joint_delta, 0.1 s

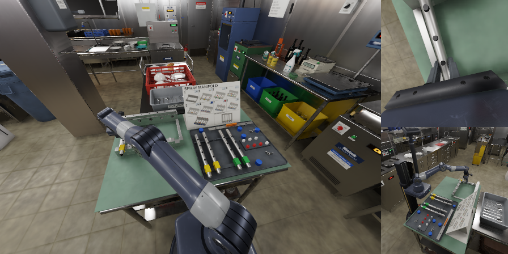R joints -39 73 21 -10 74 41, 641 426 49, 26 0 -97, 0 -100 0, 21. Torso joints 526. Base. Camera 22 137 656, 70 -16 -69, -22 -98 0

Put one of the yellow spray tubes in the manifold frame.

R503513473501513495479 B500500500
